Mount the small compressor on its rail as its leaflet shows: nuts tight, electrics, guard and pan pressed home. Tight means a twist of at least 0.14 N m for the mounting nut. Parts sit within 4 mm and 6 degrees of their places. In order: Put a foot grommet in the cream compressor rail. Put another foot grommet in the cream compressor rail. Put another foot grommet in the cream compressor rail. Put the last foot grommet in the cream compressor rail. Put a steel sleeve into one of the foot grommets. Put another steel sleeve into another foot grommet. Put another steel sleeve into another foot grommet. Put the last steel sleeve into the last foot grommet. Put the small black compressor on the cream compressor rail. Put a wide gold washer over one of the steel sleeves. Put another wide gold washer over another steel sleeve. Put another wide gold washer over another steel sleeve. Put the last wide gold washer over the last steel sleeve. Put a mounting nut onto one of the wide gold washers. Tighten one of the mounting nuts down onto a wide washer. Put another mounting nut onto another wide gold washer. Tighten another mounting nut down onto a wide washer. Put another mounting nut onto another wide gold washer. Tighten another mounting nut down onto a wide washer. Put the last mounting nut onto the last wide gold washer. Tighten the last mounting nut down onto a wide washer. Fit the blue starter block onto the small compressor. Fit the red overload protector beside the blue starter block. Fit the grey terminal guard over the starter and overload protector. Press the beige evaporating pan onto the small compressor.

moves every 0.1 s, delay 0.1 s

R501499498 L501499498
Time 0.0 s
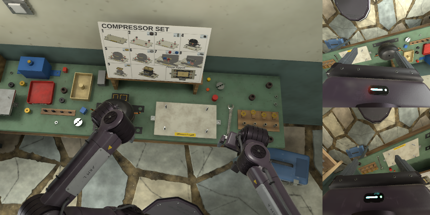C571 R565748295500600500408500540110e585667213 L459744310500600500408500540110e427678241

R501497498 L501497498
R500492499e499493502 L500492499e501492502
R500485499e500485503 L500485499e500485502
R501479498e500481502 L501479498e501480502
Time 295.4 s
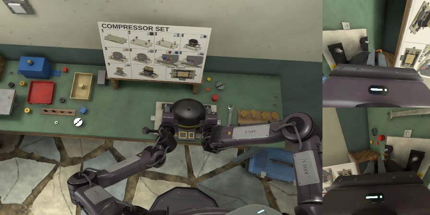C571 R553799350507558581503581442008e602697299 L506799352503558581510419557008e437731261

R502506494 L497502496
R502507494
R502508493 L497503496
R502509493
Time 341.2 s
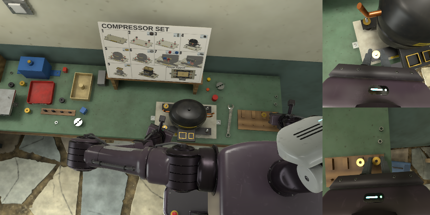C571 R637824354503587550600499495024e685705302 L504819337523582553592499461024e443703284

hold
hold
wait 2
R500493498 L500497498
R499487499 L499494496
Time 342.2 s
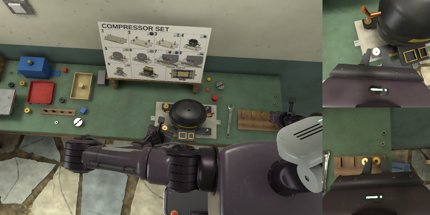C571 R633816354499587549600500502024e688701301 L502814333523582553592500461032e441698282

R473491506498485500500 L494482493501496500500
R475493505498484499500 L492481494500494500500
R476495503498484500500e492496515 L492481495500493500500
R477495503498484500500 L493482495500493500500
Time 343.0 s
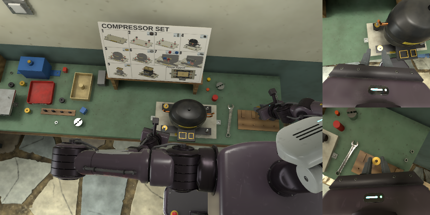C571 R611812359478590539587500549024e681698312 L496800329514582556597500476032e438685276

R479499504498484500500 L499496498
R479500503499485500500 L500498499
R479500503499485500500
R479500503499484501500
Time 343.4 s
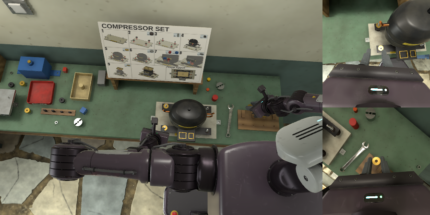C571 R601812360470591530573501569024e675698318 L496799329513582556597499478032e438684276

R478500503499484501500
R477500502498484501500
R476499502499485501500
R476499501499485501500
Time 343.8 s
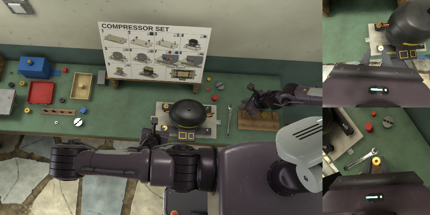C571 R592812362463591521556503583024e670698323 L496799329513582556597499478032e438684276

R476499500499484502500e478498514
R476499500500484502500e478498514
R475498499500485502500
R474498498500485503500
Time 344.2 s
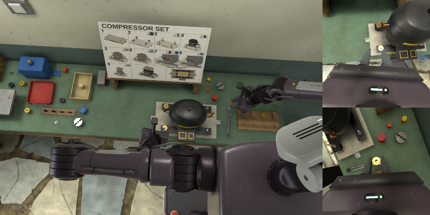C571 R579812362457590509531506595024e658698330 L496799329513582556597499478032e438684276

R474496498501485503500
R474497495501485503500
R474496495501485503500
R475496495502484502500
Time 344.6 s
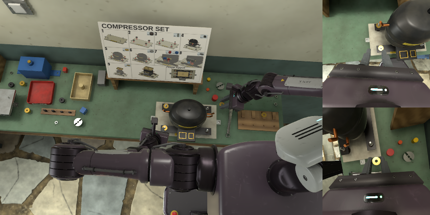C571 R568811361452588500511506599024e652698333 L496799329513582556597499478032e438684276

R476495495502484502500
R477495495503485502500
R481497495503488501500
R487499495502491501500
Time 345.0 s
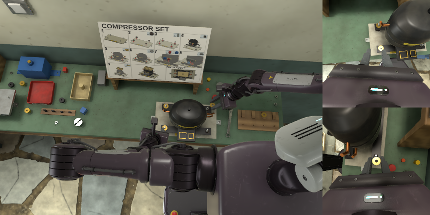C571 R556810360451587492485501599024e640698337 L496799329513582556597499478032e438684276

R492504497501495501500
R496509499
R498507498
R500501499501500500500
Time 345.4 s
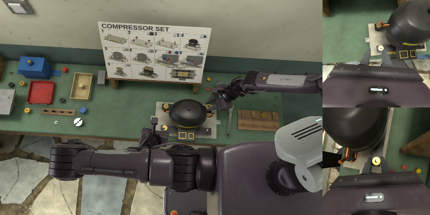C571 R554812359451586490481500598024e636700337 L496799329513582556597499478032e438684276

hold
R501499499
hold
R501500499
R501501499
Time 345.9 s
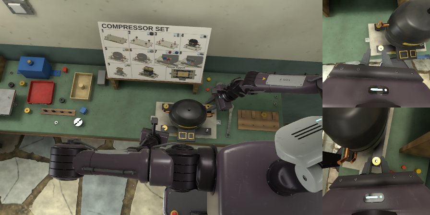C571 R554812359451587491481500598024e636700337 L496799329513582556597499478032e438684276

R500502499
R500503499
R501503499e499508497
R502503499e500509497
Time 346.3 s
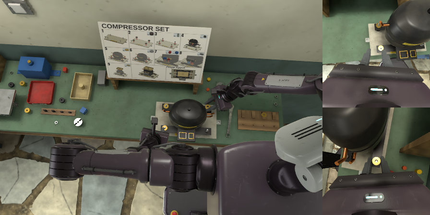C571 R553814359451587491481500598024e636702336 L496799329513582556597499478032e438684276

R502503499e499506498
hold
R501500500
hold
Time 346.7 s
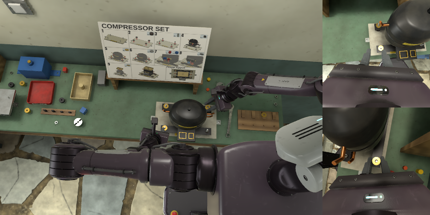C571 R554815359451587491481500598024e636703336 L496799329513582556597499478032e438684276

hold
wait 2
R501500499
R501501499
R501501499
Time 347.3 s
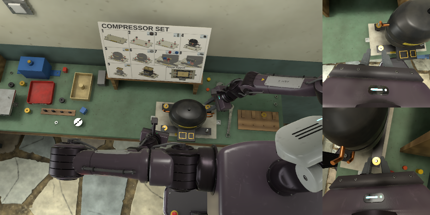C571 R554815359451587491481500598024e636704335 L496799329513582556597499478032e438684276

R501502499
R501503499
R501503499
R501503499
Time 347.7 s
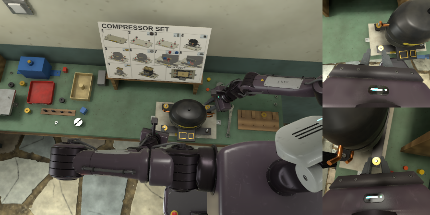C571 R554817359451587491481500598024e635704335 L496799329513582556597499478032e438684276

R501504499
R501504499
R501504499
R501503499
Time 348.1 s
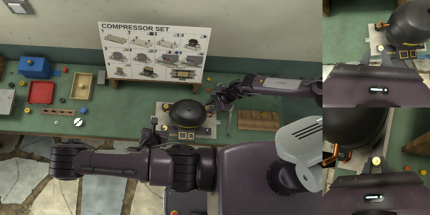C571 R554819359451587491481500598024e634706335 L496799329513582556597499478032e438684276

hold
hold
R501500499
R501501499500500500510
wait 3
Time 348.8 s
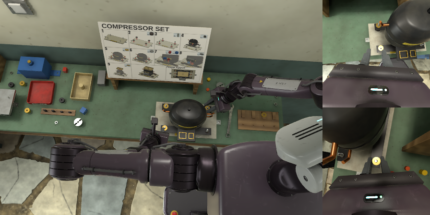C571 R554819359451587490481500598030e634706335 L496799329513582556597499478032e438684276

hold
hold
hold
hold
R504494499
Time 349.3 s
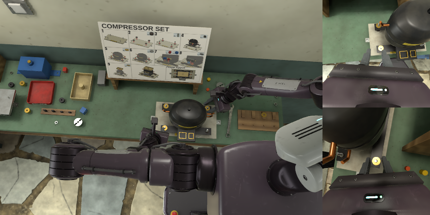C571 R554820359451587491481500598034e634706335 L496799329513582556597499478032e438684276

R507488500
R511481502
R514478502500501500500
R517486500499507500500
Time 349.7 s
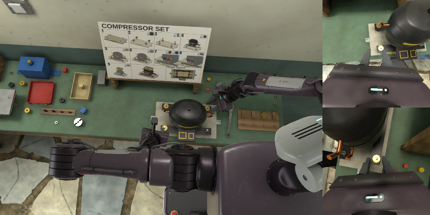C571 R557814360451587491481500598034e640701336 L496799329513582556597499478032e438684276

R519497498498512500500
R520502498498515501500
R520502499499516501500
R520501499499516500500
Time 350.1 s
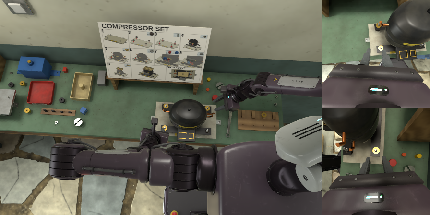C571 R564812360450586497497502600034e648701333 L496799329513582556597499478032e438684276

R519501498499516500500
R519502498499516500500
R520501499499516500500
R521500498499516500500
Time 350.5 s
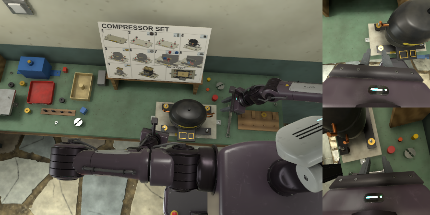C571 R573813360450587508522504597034e658703328 L496799329513582556597499478032e438684276

R521500498500516500500
R521500498500516500500
R520500497500516500500
R520500498500516500500
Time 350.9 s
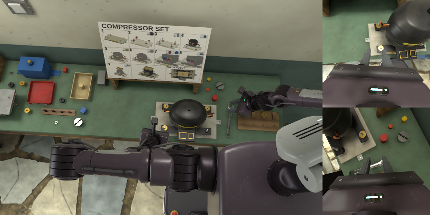C571 R583813359455587521548504587034e668704321 L496799329513582556597499478032e438684276

R521500498500516500500
R521499497500516500500
R521499497500516499500
R521500497500516499500
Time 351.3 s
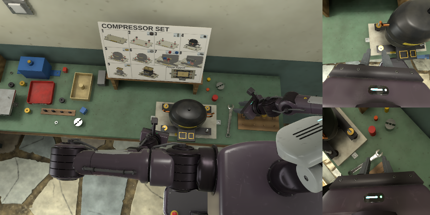C571 R591813359460587530566504575034e673704317 L496799329513582556597499478032e438684276

R521500498500516500500
R521500498501516500500
R522500497501516499500
R522500497500516499500e507499493
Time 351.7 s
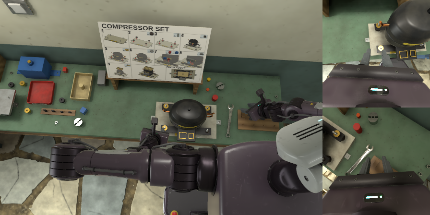C571 R601813358471587540585504553034e679705310 L496799329513582556597499478032e438684276

R521501497500516499500
R521501497501516499500
R521501496501516499500
R522501495501516499500
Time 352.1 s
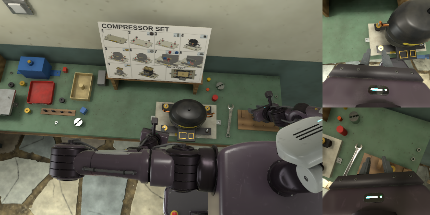C571 R611814357484587546595502530034e682705306 L496799329513582556597499478032e438684276

R522502495501516499500
R522503496501516499500
R521505496501515499500
R517507496501512499500
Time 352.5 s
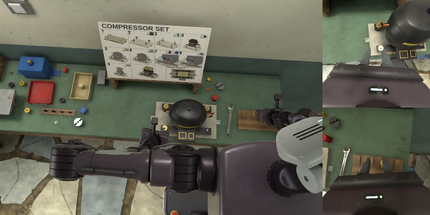C571 R620815355497587550600501506034e684707303 L496799329513582556597499478032e438684276

R512509497501509499500
R506512498
R501512499500501500500
R500507499
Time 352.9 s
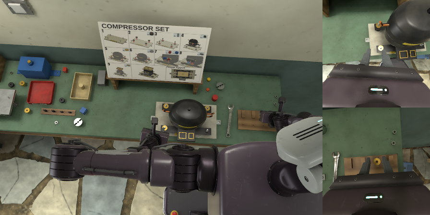C571 R625820354503586550600499495034e683710303 L496799329513582556597499478032e438684276

hold
hold
hold
R501501499
R501502500
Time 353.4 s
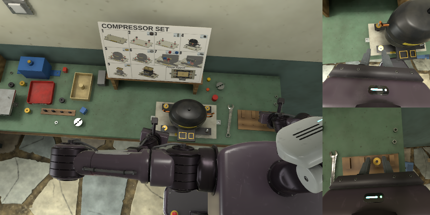C571 R624821355503586550600500495034e682710303 L496799329513582556597499478032e438684276

R501503499
R500504499
R500505499
R500505499
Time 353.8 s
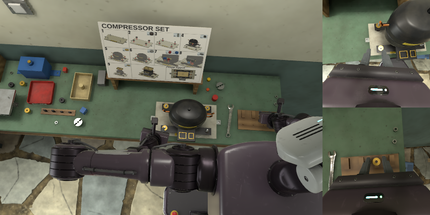C571 R624823355503586550600500495034e682711303 L496799329513582556597499478032e438684276

R501503499
R501502498
hold
hold
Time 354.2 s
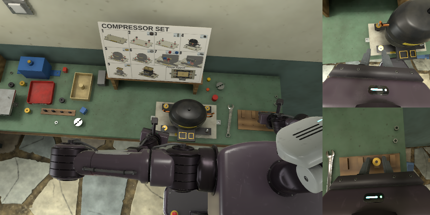C571 R625825354503586550600499495034e681712303 L496799329513582556597499478032e438684276

hold
R501499500500500500497
hold
hold
R500500499500500500497
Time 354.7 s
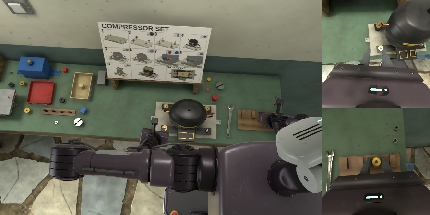C571 R625825355503586550600499495031e681712303 L496799329513582556597499478032e438684276

hold
R500499499500500500497
hold
R501499499500500500497
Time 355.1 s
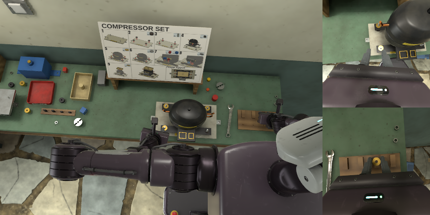C571 R624824355503587550600499495025e681712303 L496799329513582556597499478032e438684276

hold
hold
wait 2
R500494499
R500488499
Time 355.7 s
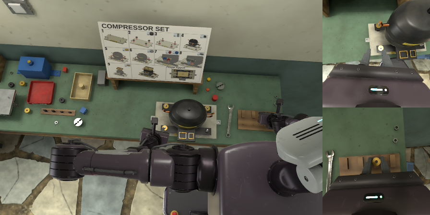C571 R624823355503587550600499495024e682711303 L496799329513582556597499478032e438684276

R498483499500499501500
R494480498500498501500
R483481495500496501500e500494504
R470484491500493501500
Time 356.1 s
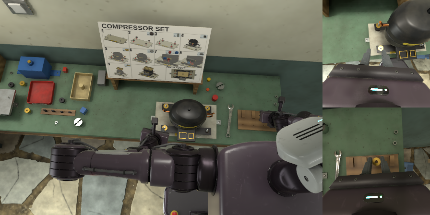C571 R621815354500587550600501498024e684708303 L496799329513582556597500478032e438684276

R464489489499492500500
R463492489499492500500
R463496489499493499500
R464500489500493499500
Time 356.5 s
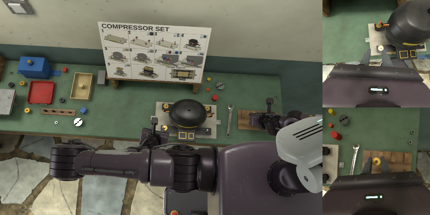C571 R606812350495587549600500509024e680710306 L496799329513582556597499478032e438684276

R464502488500493499500
R465503487499493498500
R465503488500494499500
R465503487500495499500
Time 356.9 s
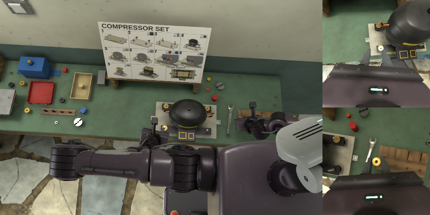C571 R588813344492588547598498521024e669718313 L496799329513582556597499478032e438684276

R464502487500495499500
R464501488501495500500
R465499487501495501500
R465497487500495501500
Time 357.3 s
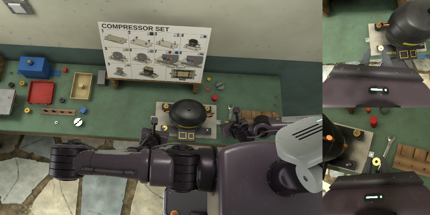C571 R573814340489587547596497527024e660723315 L496799329513582556597499478032e438684276

R465495487500495501500
R466493487501495502500
R472491488501495502500
R479492492501496502500
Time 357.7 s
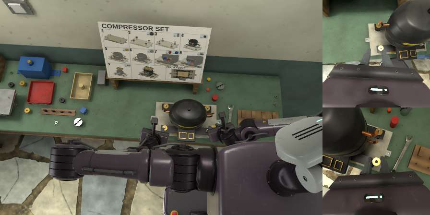C571 R556811334483587547593499536024e647729317 L496799329513582556597499478032e438684276

R488499497
R495506500500499500500
R499506500
hold
